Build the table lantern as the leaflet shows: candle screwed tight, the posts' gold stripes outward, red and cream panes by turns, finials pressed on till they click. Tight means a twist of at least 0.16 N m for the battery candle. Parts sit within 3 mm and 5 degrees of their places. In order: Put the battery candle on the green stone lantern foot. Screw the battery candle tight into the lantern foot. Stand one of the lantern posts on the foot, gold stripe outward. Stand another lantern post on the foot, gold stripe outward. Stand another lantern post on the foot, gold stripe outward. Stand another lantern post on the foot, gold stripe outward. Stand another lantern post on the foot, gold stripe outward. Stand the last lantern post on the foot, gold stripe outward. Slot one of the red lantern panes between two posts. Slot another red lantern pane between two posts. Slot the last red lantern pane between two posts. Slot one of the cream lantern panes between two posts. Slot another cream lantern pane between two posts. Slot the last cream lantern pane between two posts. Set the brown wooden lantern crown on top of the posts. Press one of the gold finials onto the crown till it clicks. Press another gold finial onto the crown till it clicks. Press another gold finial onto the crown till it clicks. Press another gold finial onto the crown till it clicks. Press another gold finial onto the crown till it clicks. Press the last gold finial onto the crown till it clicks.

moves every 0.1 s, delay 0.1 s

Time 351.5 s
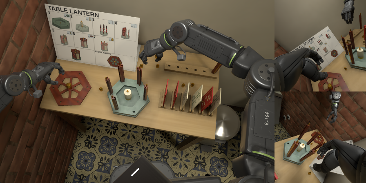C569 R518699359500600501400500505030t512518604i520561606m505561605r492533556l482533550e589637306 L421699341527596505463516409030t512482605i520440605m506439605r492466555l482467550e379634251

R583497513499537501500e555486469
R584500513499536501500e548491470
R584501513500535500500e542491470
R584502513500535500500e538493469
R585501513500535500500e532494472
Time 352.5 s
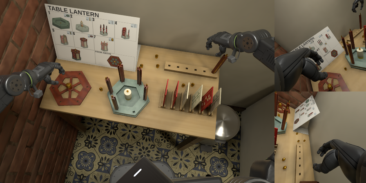C569 R582700369499600500446500584030t512518604i520561606m505561605r492533556l482533550e618631284 L421699341527596505463516409030t512482605i520440605m506439605r492466555l482467550e379635251

R547512505500522500500
R531512503500514500500
R516509501500508499500
hold
hold
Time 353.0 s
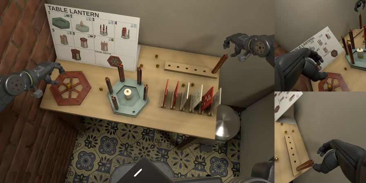C569 R594704371499600500464500593030t512518604i520561606m505561605r492533556l482533550e620632282 L421699341527596505463516409030t512482605i520440605m506439605r492466555l482467550e379635251

hold
R500499498
hold
R500500499
R500505500
R499511500
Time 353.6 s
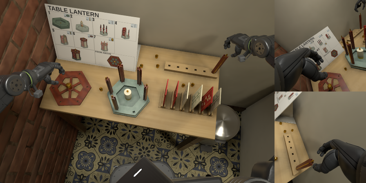C569 R595704371500600500465500594030t512518604i520561606m505561605r492533556l482533550e620633282 L421699341527596505463516409030t512482605i520440605m506439605r492466555l482467550e379635251

R498520501e492507510
R498528501e490511512
R499533501e489514512
R499533500
R499527499
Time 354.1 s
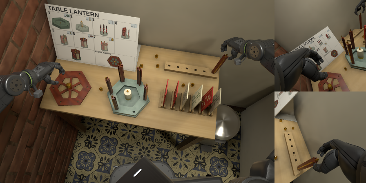C569 R594715372500600500465500594030t512518604i520561606m505561605r492533556l482533550e617637285 L421699341527596505463516409030t512482605i520440605m506439605r492466555l482467550e379634251

R500519499
hold
hold
hold
Rt500502500i500496499m500497500
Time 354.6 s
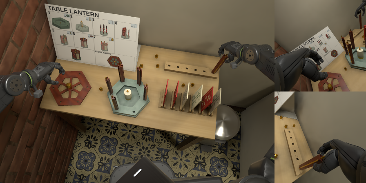C569 R594719372500600500465500594030t512518604i520561606m505561605r492533556l482533550e615639286 L421699341527596505463516409030t512482605i520440605m506439605r492466555l482467550e379634251

Rt500504500i500494499m500495500
Ri500494500m500495500
Rt500504500m500495500
Rt500503500i500496500m500495500
Rt500503500i500495500m500495500
Rt500503500i500495500m500495500
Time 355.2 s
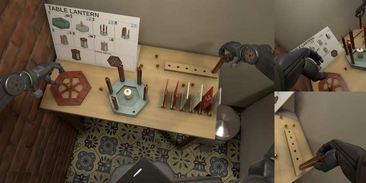C569 R594720372500600500465500594017t513523604i520553605m505553605r492533556l482533550e615639286 L421699341527596505463516409030t512482605i520440605m506439605r492466555l482467550e379634251

Rt500504500i500495500m500495500
Ri500495500m500495500
Rt500499500i499499500m500495500
Rm500495500
Rt500504499i499497499m500499499
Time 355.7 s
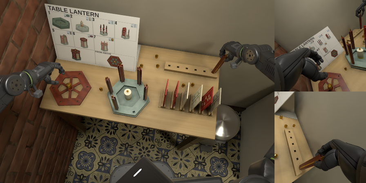C569 R594719372500600500465500594010t512525605i521549606m505547606r492533556l482533550e615639286 L421699341527596505463516409030t512482605i520440605m506439605r492466555l482467550e379634251

Rt500506499i500496499r500501498l500500499
R500498499r500500498
R500495499r500500498l500500498
R500491498t501504499r500500498
R500487498
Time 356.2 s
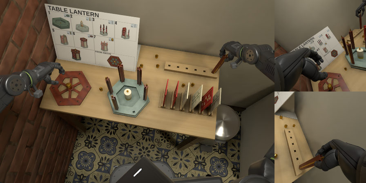C569 R594719372500600500465500594009t512525604i521548606m506547605r492534554l482533548e616639286 L421699341527596505463516409030t512482605i520440605m506439605r492466555l482467550e379634251

R500485498
R499484499
R499486499
R499489499
R500493499
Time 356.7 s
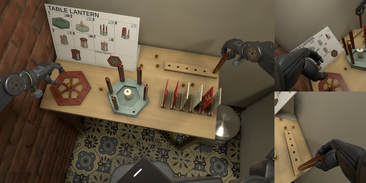C569 R594714372500600500465500594009t512525604i521548606m506547605r492534553l482533548e617636285 L421699341527596505463516409030t512482605i520440605m506439605r492466555l482467550e379634251

hold
hold
R500498498
Rt502504500l500501500
hold
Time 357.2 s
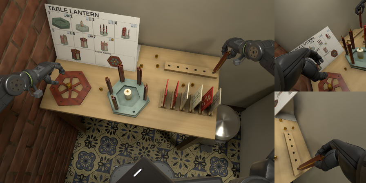C569 R594713372500600500465500594009t512525604i521548606m506547605r492534553l482533548e617636285 L421699341527596505463516409030t512482605i520440605m506439605r492466555l482467550e379634251

R499498498
R494493495500499500500
R486485491500498500500
R474473485500496500500
R464462480500494500500e508478491
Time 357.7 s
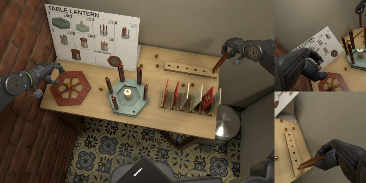C569 R592710370500600500464500593009t513525605i521548606m506547605r492534553l482534548e618634283 L421699341527596505463516409030t512482605i520440605m506439605r492466555l482467550e379634251

R455453475500493501500e508475489 Le501501503
R449447472500492501500
R446445470500492500500
R445444469500491500500
R444446467500491500500
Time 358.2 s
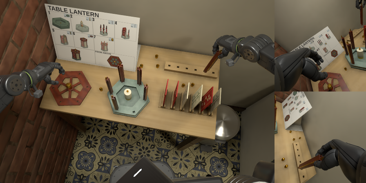C569 R574692362500600501455499589009t513525605i521548606m506547605r492534553l482534548e622625279 L421699341527596505463516409030t512482605i520440605m506439605r492466555l482467550e379634251

R443450466500490500500
R441458463499490500500e494481505
R438467460499489500500
R435478456499488500500
R433486454499488501500
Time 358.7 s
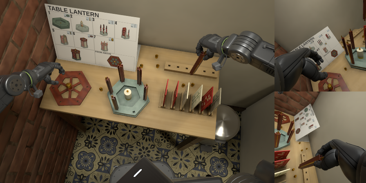C569 R552676349500600501444499583009t513525605i521548606m506547605r492534553l482534548e620619280 L421699341527596505463516409030t512482605i520440605m506439605r492466555l482467550e379635251

R432492453500487501500
R433499454499488501500e472489529
R434509458499489501500e466493534
R437521463499491500500e461499538
R440536470500493500500e455512541
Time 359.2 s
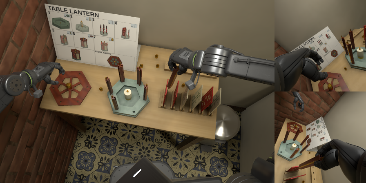C569 R526675333500600501432500574009t513525605i521548606m506547605r492534553l482534548e610615291 L421699341527596505463516409030t512482605i520440605m506439605r492466555l482467550e379634252

R443548475500495501500e453523540
R445555479500496501500
R447559481
R450558483500497501500
R455555485
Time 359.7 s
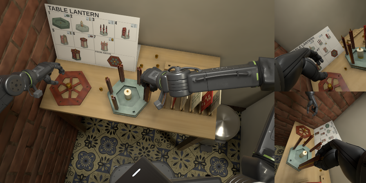C569 R504693325501600500428501569009t513525605i521548606m506547605r492534553l482534548e591627306 L421699341527596505463516409030t512482605i520440605m506439605r492466555l482467550e379635251

R466547488
R476539491e473531508
R487528494
R495519496
R499511498t500505498
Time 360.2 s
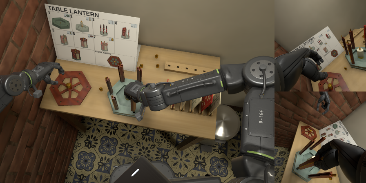C569 R492710321500600500427500568009t513525605i521548606m506547605r492534553l482534548e580638310 L421699341527596505463516409030t512482605i520440605m506439605r492466555l482467550e379635251

hold
hold
hold
hold
R501500500
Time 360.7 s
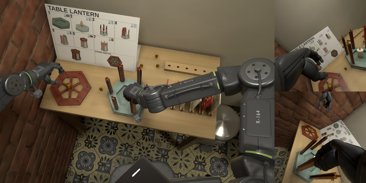C569 R492712321500600500427500568009t512525604i521548606m506547605r492534553l482534548e580640310 L421699341527596505463516409030t512482605i520440605m506439605r492466555l482467550e379635251

R502500502
R502501503
R501501504
R501501504
hold
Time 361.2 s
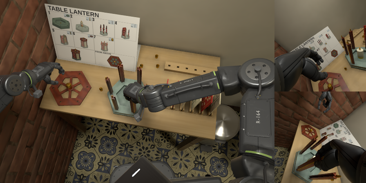C569 R492712322500600500427500568009t512525604i521548606m506547605r492534553l482534548e580640310 L421699341527596505463516409030t512482605i520440605m506439605r492466555l482467550e379635251

hold
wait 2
R501500499
R500500499500501500500
R500501499
R500502499
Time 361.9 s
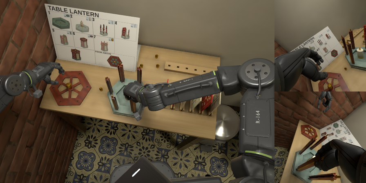C569 R492713323500600500427500568009t512525604i521548606m506547605r492534553l482534548e579640310 L421699341527596505463516409030t512482605i520440605m506439605r492466555l482467550e379635251

R501503499
R501503499
R502504499
R502505498
R503507496
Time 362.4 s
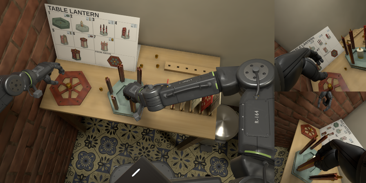C569 R492714323500600500427500569009t512525604i521548606m506547605r492534553l482534548e579641310 L421699341527596505463516409030t512482605i520440605m506439605r492466555l482467550e379635251

R503508495
R503508494
R503506495
Rt502504499m500499500
R502502498
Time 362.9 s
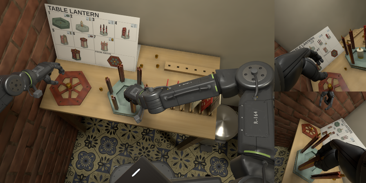C569 R492717322500600500427500569009t512525604i521548606m506547605r492534553l482534548e580644309 L421699341527596505463516409030t512482605i520440605m506439605r492466555l482467550e379635251

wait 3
Rt500502500i499498500
Rt499500500i500499500m500499500
Rt500499500i500501500m500501500
Rt500499500i500502500m500502500
Rt500498500i500503500m500503500
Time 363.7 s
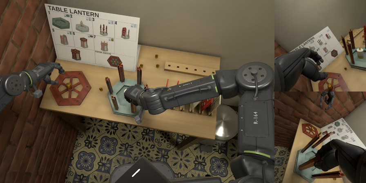C569 R492717321500600500427500569012t513524605i521549606m506548605r492534553l482534548e580644309 L421699341527596505463516409030t512482605i520440605m506439605r492466555l482467550e379635251

Rt500497500i500503500m500504500
Rt500492500i500511499m500512500r500500501l500500501
Rm500511500r500500502
Rt500497500l500499502
Rr500500502l500500501
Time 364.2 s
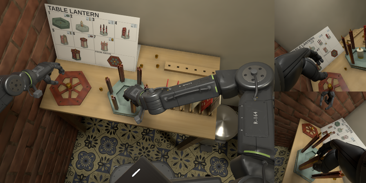C569 R492717321500600500427500569030t513517605i520560605m506560605r492534554l482533549e580644309 L421699341527596505463516409030t512482605i520440605m506439605r492466555l482467550e379635251

Rl500500501
Rt500501500l500500501
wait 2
R501495499
R501490499
R501482499e501486502
R501475498e503482502
R501470498e502479502
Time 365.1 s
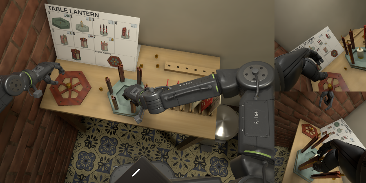C569 R492714322500600500427500569030t513518605i521561605m506561605r492534555l482533550e580641309 L421699341527596505463516409030t512482605i520440605m506439605r492466555l482467550e379634251

R501469498e503477502
R501472499
R501478499
R501486499
hold
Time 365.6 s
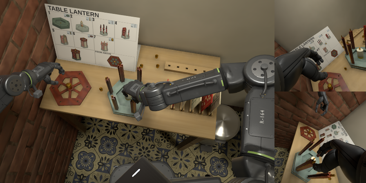C569 R492704321500600500427500569030t513518605i521561605m506561605r492534555l482533550e581634310 L421699341527596505463516409030t512482605i520440605m506439605r492466555l482467550e379635251

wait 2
R502499499
hold
Ri499500500
Rt500497500i499504501m500502500r500500501
Rt500489501i499511502m499509501r500498511l501498504
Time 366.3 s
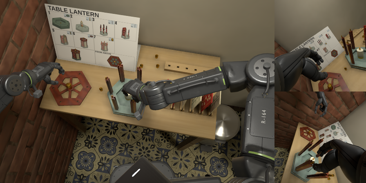C569 R493703321500600500427500569031t513518605i520562605m506561605r492534556l482533550e581633310 L421699341527596505463516409030t512482605i520440605m506439605r492466555l482467550e379635251

Rt500479500i499521500m499518501r498509533l501500522
Rt500476499i498521499m498520501r497539545l497521539
Rt500482498m498519499r496554534l493550532
Rt500490498i499508498m499513498r499541514l493553513
Rr501524500l497532498
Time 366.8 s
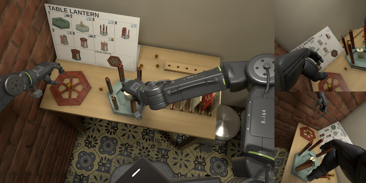C569 R493703321500600500427500569080t513491604i518587605m503587606r488580604l476574591e581633310 L421699341527596505463516409030t512482605i520440605m506439605r492466555l482467550e379635251

Rr501510498l501512496
R502499499t500503501i500498500m500497500r501500499l501489503
R510499501500497501500t500508501i500492500m500491500r500491499l500486504
R521499504500493501500t500511501i500490500m500487500r500489500l500495502
R537500509500486500500t500512500i500492499m500488500r500489500l500497501
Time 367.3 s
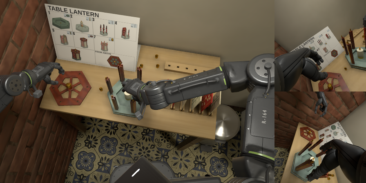C569 R494703322500600500426500567070t513497605i518579606m504581605r489580602l476573591e584633309 L421699341527596505463516409030t512482605i520440605m506439605r492466555l482467550e379635251

R552501513500480500500t500511500i500491499m500488500r500488500l500493500e543474481
R565502516500474499500t500512500i500488500m500488500r500488500l500486501e544464477
R572503517500471500500t500512500i500487500m500488500r500488500l500488500e542461474
R570504518500473501500t500511500i500488500m500488500r500489500l500495500e534467476
R564505518501476501500t500510500i500495500m500495500r500495500l500498500e533489476
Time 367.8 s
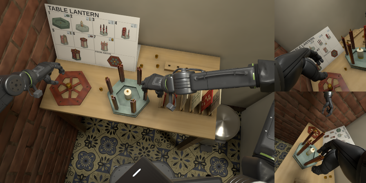C569 R518705327501600499408501539035t513514605i518562605m504563605r489562602l477561592e600622300 L421699341527596505463516409030t512482605i520440605m506439605r492466555l482467550e379634251

R558507518501479501500t500503500i500496500m500495500r500496500e536512474
R554512515501480501500t500504500i500498500e535530474
R548515511500481501500m500499500r500499500e527532479
R536516507500485501500t500501500m500499500
R524513504500490501500t500501500
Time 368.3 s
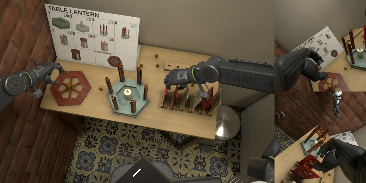C569 R538709333500600500401500515025t513520605i518558605m504558605r490558602l476560592e612629291 L421699341527596505463516409030t512482605i520440605m506439605r492466555l482467550e379634251

R512509501
hold
hold
hold
hold
R500504499
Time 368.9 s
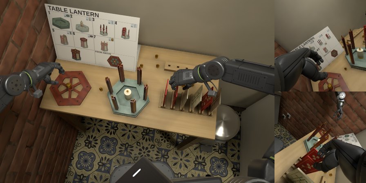C569 R541711333499600500401499510024t513521605i518558605m504558605r489558602l476560592e613631290 L421699341527596505463516409030t512482605i520440605m506439605r492466555l482467550e379634251

R500511499
R500520499
R500528499
R500532499
R500532499
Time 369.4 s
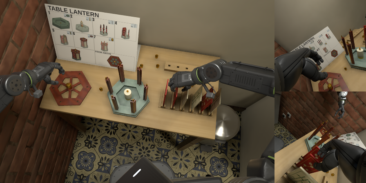C569 R540719333500600500401500510024t513521605i518558605m504558605r489558602l476560592e611636291 L421699341527596505463516409030t512482605i520440605m506439605r492466555l482467550e379634251

R500526499
R500518499
R500510499
hold
hold
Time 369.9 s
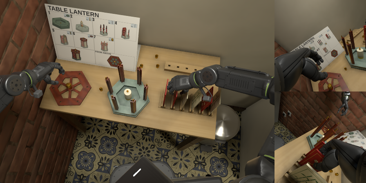C569 R540726333500600500401500510024t513521605i518558605m504558605r489558602l476560592e609641292 L421699341527596505463516409030t512482605i520440605m506439605r492466555l482467550e379634251

Rt500503500i500497500m500497500r500497500l500497500
Rt500506500i500495500m500495500r500495500l500495500
Rr500495500l501494500
Rt500505500i500495500m500495500r500495500l501494500
Rt500505500i500495500m500495500r500495500l500494500
Rt500505500i500495500m500495500r500495500l500494500
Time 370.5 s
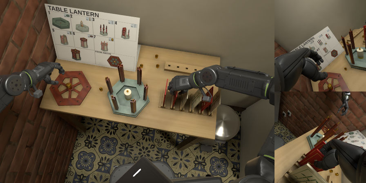C569 R540726333500600500401500510012t513527605i518552605m504552605r489552602l477553592e609641292 L421699341527596505463516409030t512482605i520440605m506439605r492466555l482467550e379634251

Rt500505500i500495500m500495500r500494500l500494500
Rt500505500i500495500m500495500r500494500l500494500
Rt500505500i500495500m500495500r500494500
Rt500502499m500500499r500495500l500496500
Rt500503498i500499499
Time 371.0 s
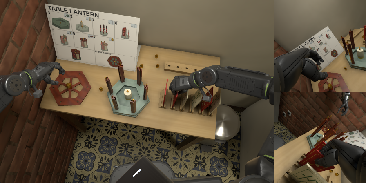C569 R540726333500600500401500510001t513532606i518546606m504545606r489544603l477545592e609640292 L421699341527596505463516409030t512482605i520440605m506439605r492466555l482467550e379634251

R501500499r500498499
hold
R501497499
R501494499
R500489499e501492500
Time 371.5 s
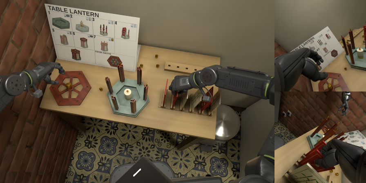C569 R540726333500600500401500510002t513531604i518546605m504546604r489543603l477543592e610640292 L421699341527596505463516409030t512482605i520440605m506439605r492466555l482467550e379634251

R500485498e501488501
R500482498e502488500
R501481498
R501483499
R501487499
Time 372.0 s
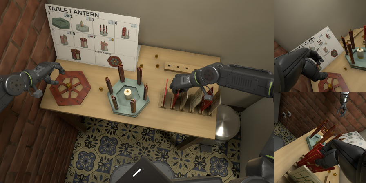C569 R540720333500600500401500510002t513532604i518546605m504546604r489543603l477543592e611636292 L421699341527596505463516409030t512482605i520440605m506439605r492466555l482467550e379634251

R500492499
R500495499i500498499
hold
hold
hold
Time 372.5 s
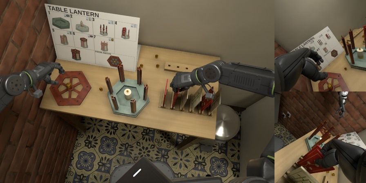C569 R540718333500600500401500510002t513532604i518547605m504546604r489542602l477543592e611635291 L421699341527596505463516409030t512482605i520440605m506439605r492466555l482467550e379634251

hold
hold
R499491498500502500500
R497480497500503500500
R494462496501506500500
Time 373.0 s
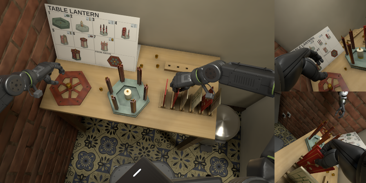C569 R540717333500600500401500511002t513532604i518547605m504546604r489542602l477543592e612634291 L421699341527596505463516409030t512482605i520440605m506439605r492466555l482467550e379634251

R492447495501508500500e507468493
R490435495500510500500e510467489
R488428494500511500500
R484427494500514500500
R478430493500517500500
